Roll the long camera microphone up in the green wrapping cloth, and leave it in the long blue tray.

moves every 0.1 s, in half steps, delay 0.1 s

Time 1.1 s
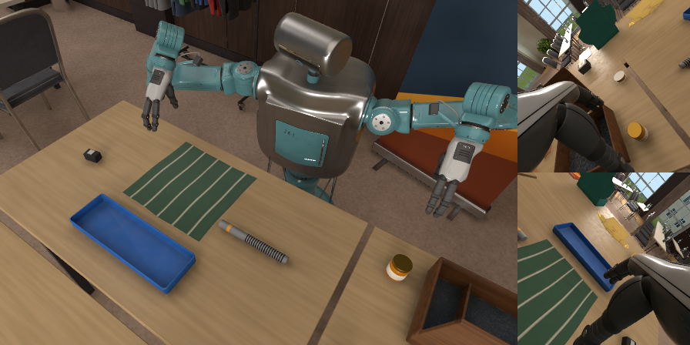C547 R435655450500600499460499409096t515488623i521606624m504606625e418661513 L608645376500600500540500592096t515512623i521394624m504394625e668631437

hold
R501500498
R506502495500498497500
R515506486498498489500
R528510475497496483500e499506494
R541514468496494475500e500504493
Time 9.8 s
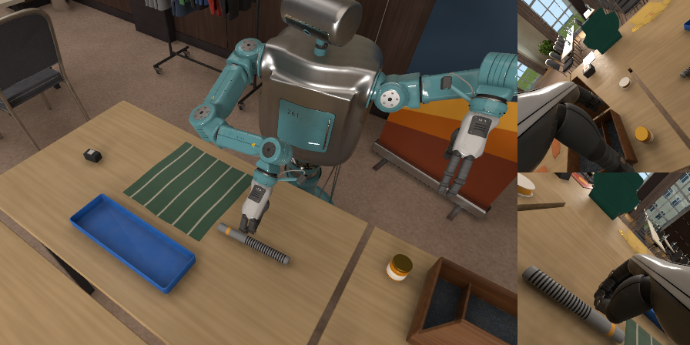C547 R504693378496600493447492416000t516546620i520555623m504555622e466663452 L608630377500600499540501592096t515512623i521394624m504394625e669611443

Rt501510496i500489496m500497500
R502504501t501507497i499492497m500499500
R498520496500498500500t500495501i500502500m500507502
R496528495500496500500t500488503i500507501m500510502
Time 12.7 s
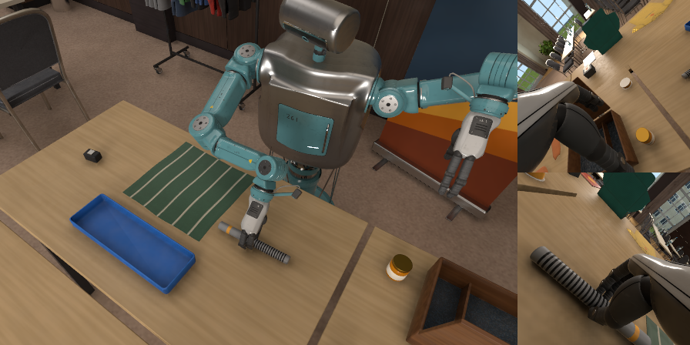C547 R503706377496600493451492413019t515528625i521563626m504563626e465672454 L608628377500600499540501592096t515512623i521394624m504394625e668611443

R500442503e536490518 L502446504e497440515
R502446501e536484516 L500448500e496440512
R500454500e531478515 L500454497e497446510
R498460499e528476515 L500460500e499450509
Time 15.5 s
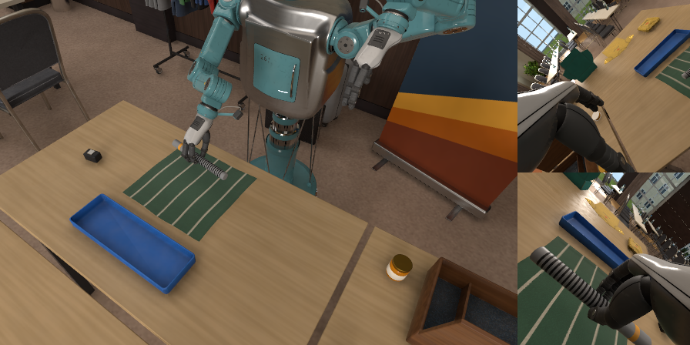C547 R458686438495600494437492423019t515528625i521563626m504563626e454665525 L562607420500600498555502583096t515512623i521394624m504394625e632584479

hold
hold
hold
hold
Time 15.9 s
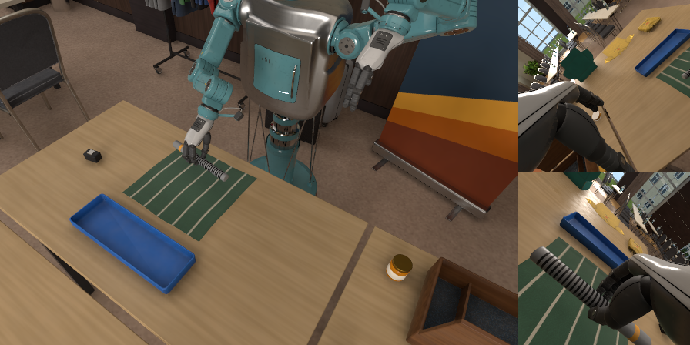C547 R459686437495600494437492423019t515528625i521563626m504563626e454665524 L562607419500600499555502583096t515512623i521394624m504394625e632585478

R495528506500496500500e481506513 L501536498t500497501i500502501m500501500
R491556513500490500500e470518528 L501572496500502500500t500489503i500507502m500504501
R488572513501488498500e477526532 L503598492500504500500t500496501i500504501m500505500
R491568509501488498500 L506604492500504500500t500495500i500506500
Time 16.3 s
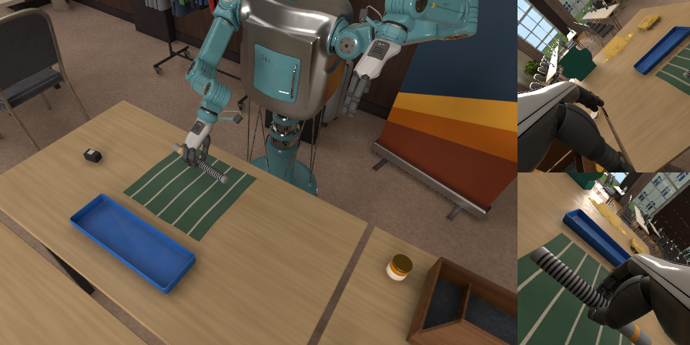C547 R458692438495600494440492421019t515528625i521563626m504563626e451666527 L562615419500600499555501583096t515509624i521397625m504395625e634589477

R495560506500490500500 L507608493500504500500m500504499
R498546503500492500500 L507608493500504500500t500497500i500504500m500505500
R499530502 L506596492500504500500t500496500i500504500m500505500
R499520502 L502580494500506500500t500498500i500501500m500501500
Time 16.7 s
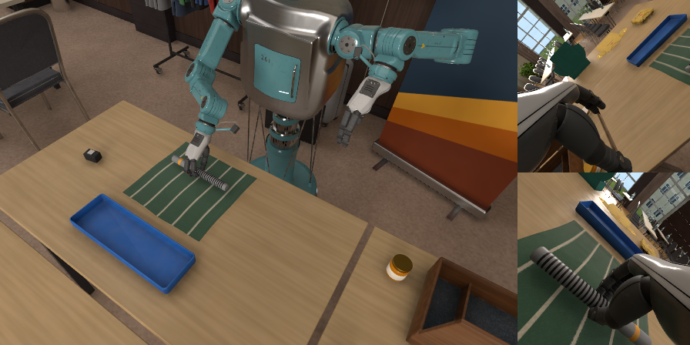C547 R457704440496600494446493416019t515528625i521563626m504563626e449671532 L564637417499600499558502582087t515504624i521403625m504401625e639607473

R500514500t502520494i500488496m500492497 L501572496t500490501i500506501m500503500
R500510500t501508498i500495499m500497499 L497584498500504500500t500498500i500503500m500504500
Rt500499500i500501500m500501500 L494602498501504498500t500496500i500504500m500505500
Rt500499500m500501500 L476604502500506497500t500499499i500502499m500505500
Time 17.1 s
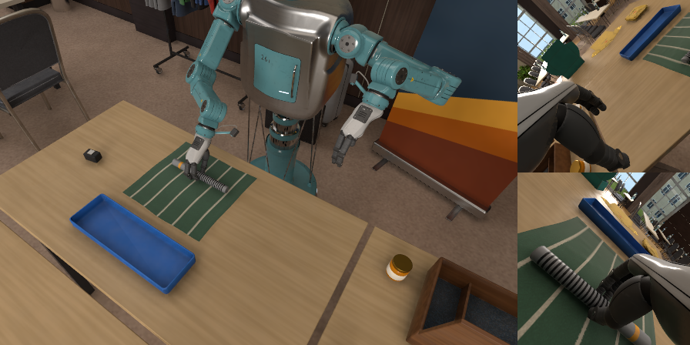C547 R457707440496600494446492416020t515528625i521563626m504563626e450672533 L564655416499600499561502580075t515497625i521408626m504405625e637635468

R499502502t500498500i500502500m500502500 L460600508t500498500i500503500m500505500
R500480503t500498500i500502500m500502500 L442588515500504500500t500497500i500504500m500505500e473548490
R499454509t500495500i500506500m500506500 L426574521500506500500t500496500i500505500m500505500e454564482
R491452533501494498500t500491499i500510499m500510499 L411556525500506500500i500505500m500505500
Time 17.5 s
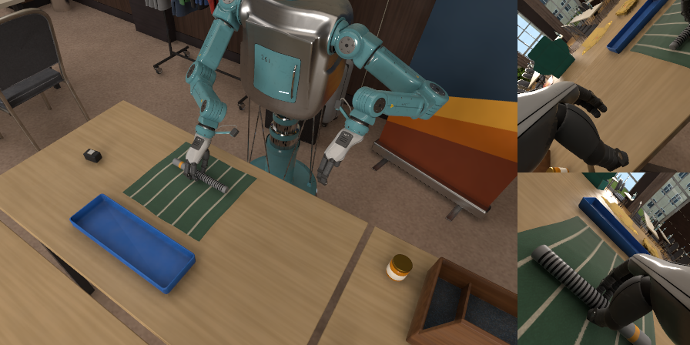C547 R457706440496600494446493416025t515526625i521566626m504566626e449672533 L556676417500600499563501577069t515495625i521412625m504411625e634647469

R481466560504488498500t500492500i500510499m500510499 L401540528499506502500t500495500i500505500m500505500
R476486581507486497500 L395528533499506502500i500505500m500505500
R475496586507484497500t500498500e447514567 L394522535500504500500t500494500i500505500m500505500
R477510577505486496500 L395518533500504500500t500496500i500505500m500505500
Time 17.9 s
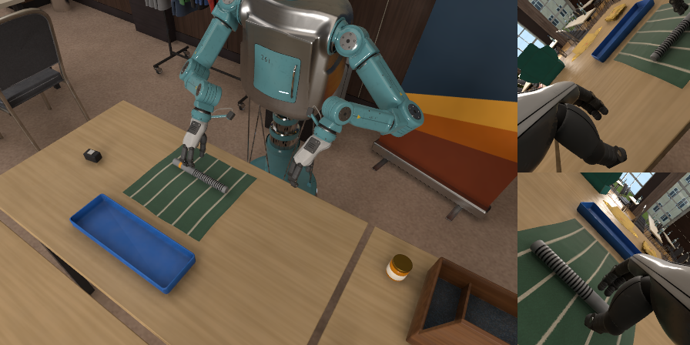C547 R453698451497600496451495413043t515517624i521576625m504576625e442674540 L536685423499600499567501575058t515490625i521418625m504417625e618661463

R479520566505488496500 L396518531500504500500t500496500i500504500m500505500
R483530547 L398522535500504500500t500496500i500503500
R486534529 L399524538t500496500
R492526514 L402528540499502502500t500491499i500507499m500503499
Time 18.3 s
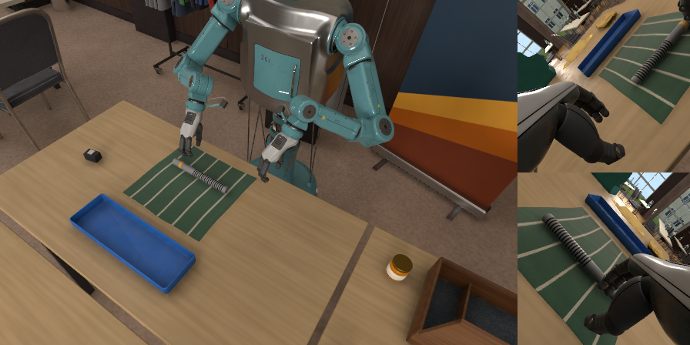C547 R449702465499600498459498409045t515517624i521577625m504577625e434676553 L513690430500600499569501573048t515486625i521423625m504423625e596670459

L405532543t500499500i500501500m500501500
L414540541i500499500
L424546537t500503500
L444548526
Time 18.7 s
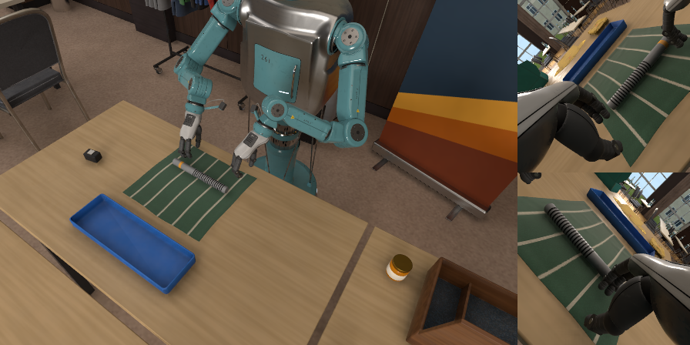C547 R448705467499600498459498409045t515517624i521577625m504577625e434678556 L493696439500600499569501572042t515482624i521425625m504424625e578676462

L464546519
L483530510
L495512504
hold
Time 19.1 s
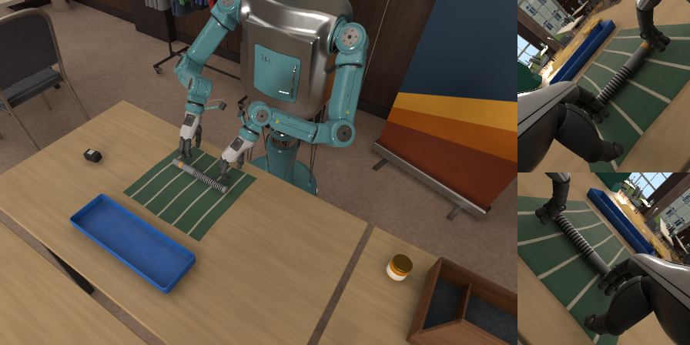C547 R448705467500600499459499409045t515517624i521577625m504577625e434678556 L485705443500600499569501572044t515483624i521424625m504424625e572679466

hold
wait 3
L501498498
hold
hold
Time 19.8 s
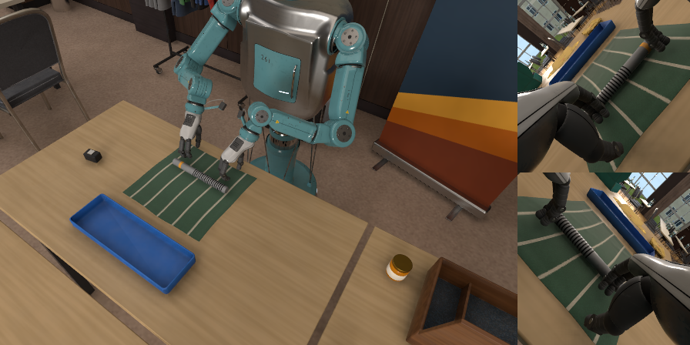C547 R448705467500600499459499409045t515517624i521577625m504577625e434678556 L485705443499600499569501572044t515483624i521424625m504424625e572679466

hold
R497506500 L498506499
R496518502 L498516499
R496526502 L497522500
R497522500 L500520500
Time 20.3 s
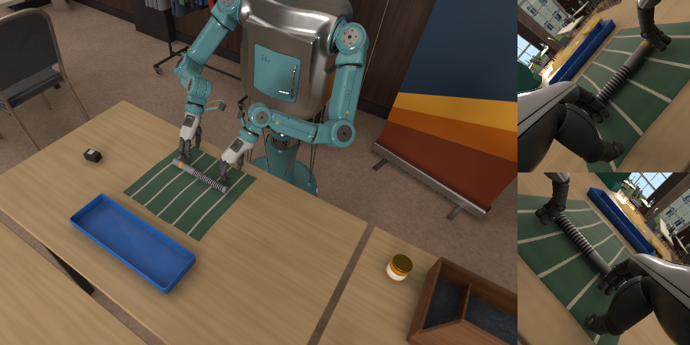C547 R448707467500600499459498409045t515517624i521577625m504577625e434678557 L484707443499600499569502572044t515483624i521424625m504424625e572679466

R500514500 L500514500
Rt501501500 L500514500
R498512499t501502500 L498512499t500497500i500501500m500501500
R498510499t501507500i500497500m500498500 L500510497t501492500i500505500m500502500
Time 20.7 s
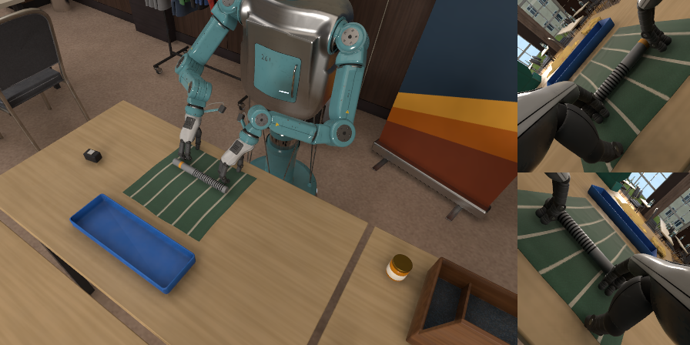C547 R448708467500600498459498409045t514516624i521577625m504577625e434678557 L484708443499600499569502572044t515483624i521424625m504424625e572680467

R497508498t501512499i500493500m500496500 L500510497t501487498i500508499m500504499
Rt501515498i500492499m500496499 L498508496t501485498i500508499m500504499
R496506495t501513498i500493499m500495499 L498508496t501487498i500507499m500505499
Rt501510498i500494499m500495499 L498506496t501492499i500506499m500504500
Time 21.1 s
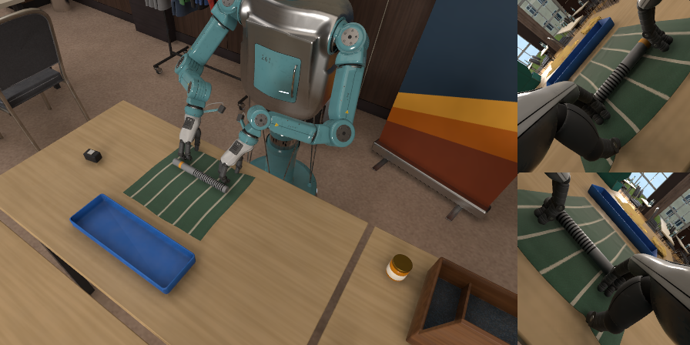C547 R447709467500600499459499409033t515524623i521571625m504574625e434678557 L484709442499600499569502572031t515474623i521429625m504427624e572680467

R497506498i500495499m500496500 L500506497t500495499i500506499m500504500
R497506498t500505499i500495499m500496500 L501506498t500496499i500506499m500504500
Ri500495500m500497500 L501508496t500496500m500504500
R498506499t500503500m500497500 Li500505500
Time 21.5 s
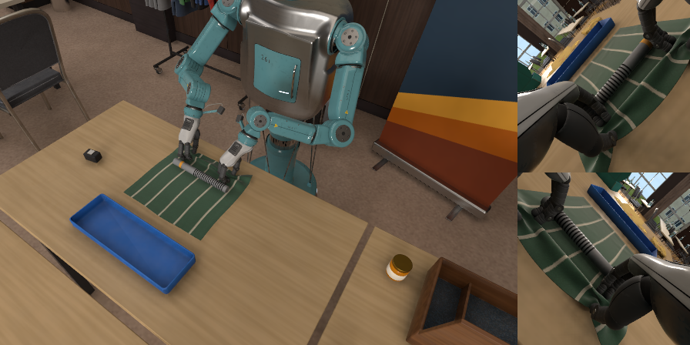C547 R447709466499600498459498409018t516534622i521566624m504568624e434678557 L483709441499600498569502572017t516466622i521435624m504433624e571680467

R497506498t500503500i500496500m500497500 L501508496t500497500i500504500m500502500
R497508498t500503500i500496499m500497500 Lt500497500i500504500m500502500
R497508498t500503500i499496499m500497500 L501508496t500496499i499505499m500503500
Rt500503499m500497500 Lt500498499i499504499
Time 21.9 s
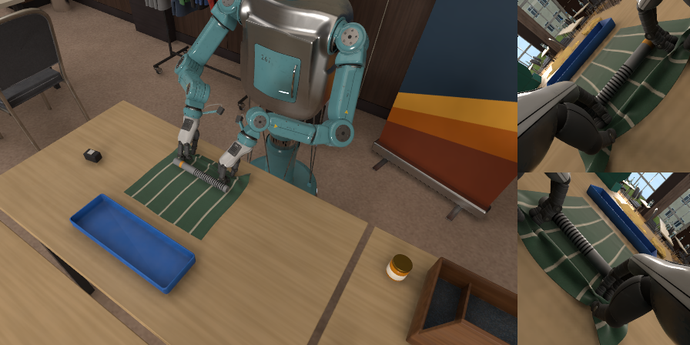C547 R446709465499600498459498409011t516537621i521562624m504564624e434678556 L483709441498600498569502572010t516462622i521439624m504436624e571680466

R497508500t500503500i500497500 L501508496t500497499i499504499m500503500
R496508499i500497500 L501508496
R496508499t500502500m500499501 L501508496t500498500
R497508498t500503499i500497499m500498500 L501508496t500498500i500502500m500501500
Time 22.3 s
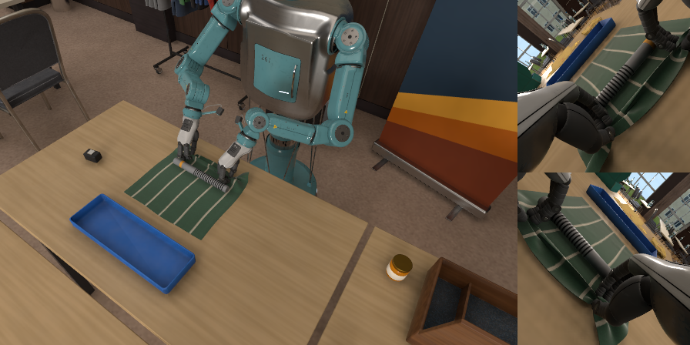C547 R446709464499600498459498409005t516540621i521559623m504561623e434678556 L482709440498600498569502572003t516459621i521442623m505440623e570679466

R497510498t500504499i500497499m500498500 L501510496t500498500i500502500
R497510498 L501510496t500498500i500502500
R496508499 L502510494t500497500i500502500m500501501
Ri500498500m500499500 Li500502500
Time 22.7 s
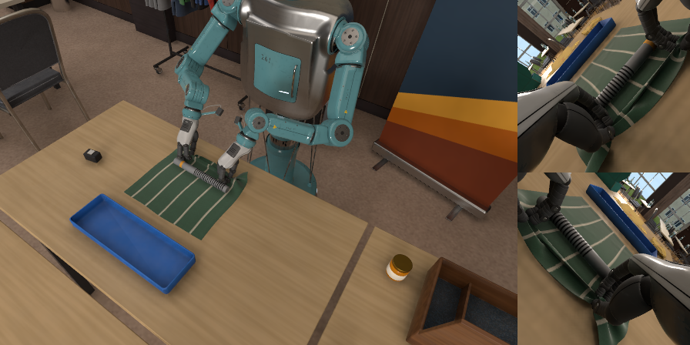C547 R446709464499600498459498409002t516541621i521557623m505559623e434678555 L482709440498600498569502572001t516459621i521444623m505441623e570679466

Rt500503499i500498500 L502510497t500496499i500503500m500502501
Lm500502500
Ri499497500m500499501 Lt500495499i500504499
hold
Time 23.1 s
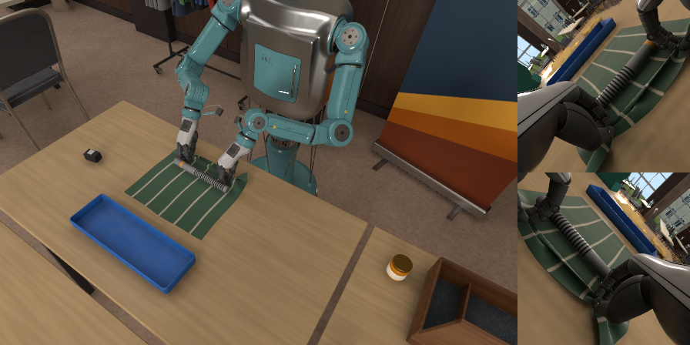C547 R446709464500600498459498409001t517541621i521557623m505558623e434678555 L482709439498600498569502572000t516459622i521445624m505443624e570679466

R499506502t500504499 L506508499t500494498m500502500
R501498506i500497499m500499500 L506500502i500505499
R505494511t500505499m500498500 L510496507t500494498
R508494516i500496499 L512496514
R512496521 L514498518t500493498m500502499
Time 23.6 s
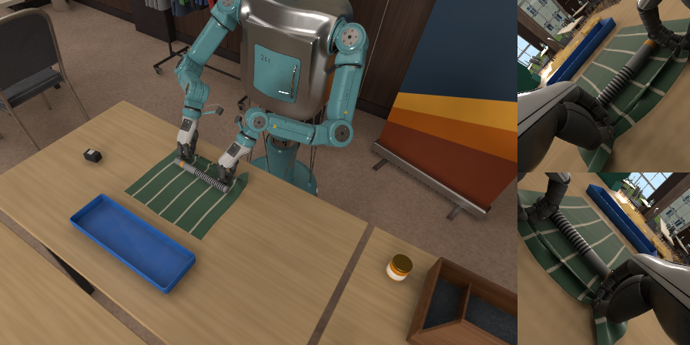C547 R446708464500600498459498409001t516541622i521557624m505558624e434678556 L482708440499600499569502572000t516458622i521444624m505444624e570679466

R515500523t500505498 L516500522i499506498
R517502527t500506498i500495498m500498499 L519500526
R518500530 L521500530m500501500
R519500531 L522502531
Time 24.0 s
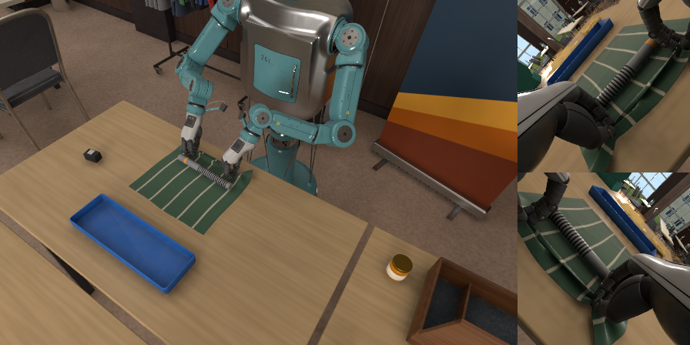C547 R449708469500600498459498409000t516542622i521557624m505557624e434679559 L486708445499600499569502572000t516458623i521444625m505446623e573681467

R521500532 L522502531
R521502532 L522500531i499507498m500501500
R519500528 L521500530t500493498
R517500524 L519502526
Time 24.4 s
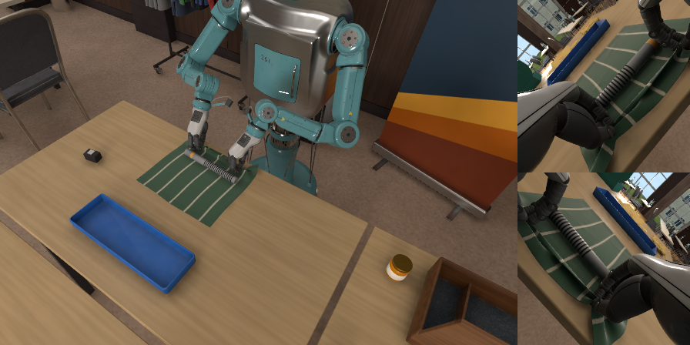C547 R454708476499600498459498409000t517542622i521557624m505556624e434681563 L490708451499600499569502572000t516458623i521444625m505446624e577683470

R514500522 L516502522t501492497i500508497m500502499
R512502518 L513500517t501491497
R508502513 L508500513
R505498506 L504498505
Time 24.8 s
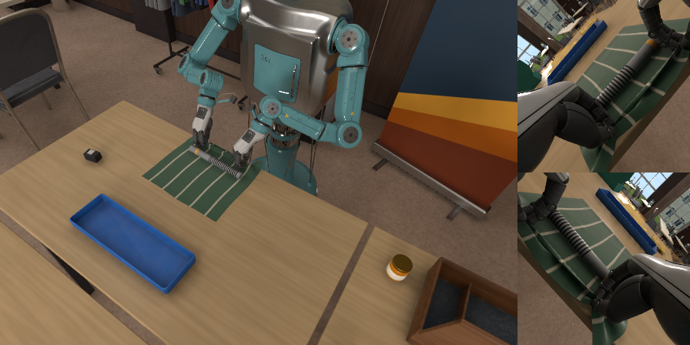C547 R457708481500600498459498409000t517542622i521557624m505556624e435683566 L494708456499600499569502572000t516458623i521444625m505447624e580684471

R501490498 L498490499
R499484494 L496484495
R497482490 L495484494
R497486493 L495488496
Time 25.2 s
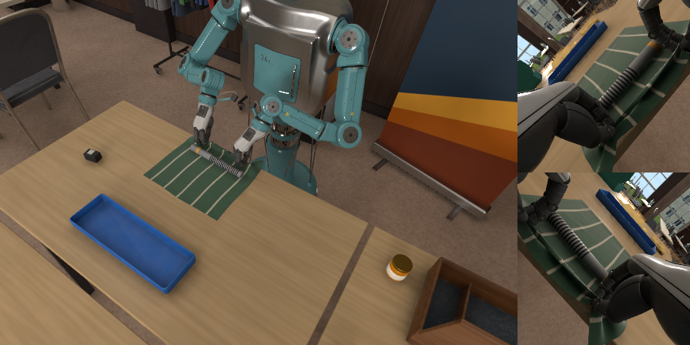C547 R457706481499600499459498409000t517542622i521557624m505556624e435682566 L494706457499600499569502572000t516457623i521444625m505447623e580684471

L497492498
R501498498
hold
hold
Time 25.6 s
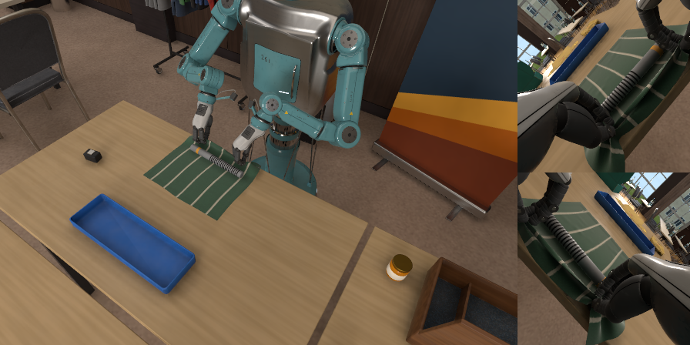C547 R457704480500600499459499409000t517542622i521557624m505556624e435682564 L493704456499600499569502572000t516457623i521444625m505447623e578684470

hold
R491492489 L491492489
R483484476 L483484476
R477480464e489480470 L477480464
R473480459 L473478459
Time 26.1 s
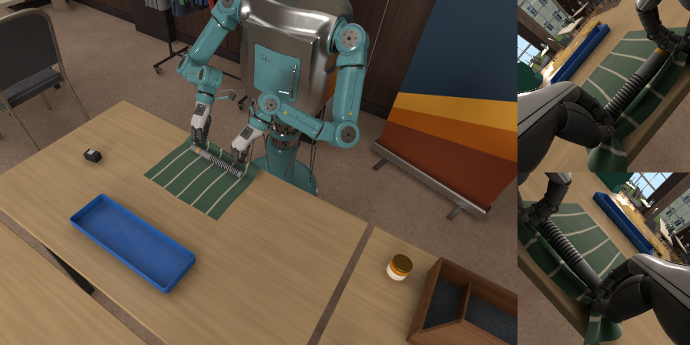C547 R455703478500600499459498409000t517542622i521557624m505556624e434681562 L491703454499600499569501572000t516457623i521444625m505447623e576682469

R468484455 L468484455e472476477
R465492453 L468492452
R466500451 L466500451
R468506452 L467506454
